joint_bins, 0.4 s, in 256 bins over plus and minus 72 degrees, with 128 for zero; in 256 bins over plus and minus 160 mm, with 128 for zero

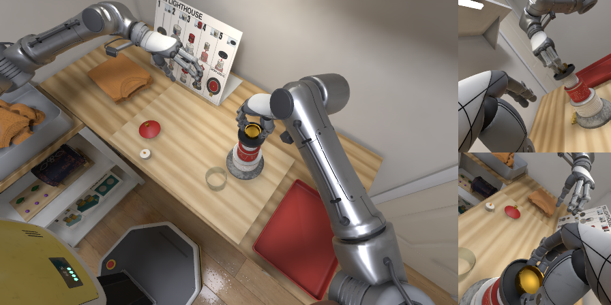R joints 68 55 -50 104 104 -72 -29, 623 -125 1040, 0 -1 -100, 1 100 -1, 37, tips 14 24 134, 26 78 135, 6 78 135, -11 44 62. L joints 45 58 -30 108 107 -52 -32, 646 157 1047, 14 -45 -88, -26 84 -47, 99, tips 9 7 133, 26 -109 135, 7 -109 135, -11 -43 71. Torso joints 721. Base. Camera 324 -247 1537, 36 24 -90, 60 -80 3

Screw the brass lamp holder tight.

124 135 117 156 65 135 234 54 128 128 128 128 128 128 128 128 128 128 129 127 128 128 128 128 128 128 128 244 128 128 128 128 128 128 128 128 128 128 128 128 128 128 128 128
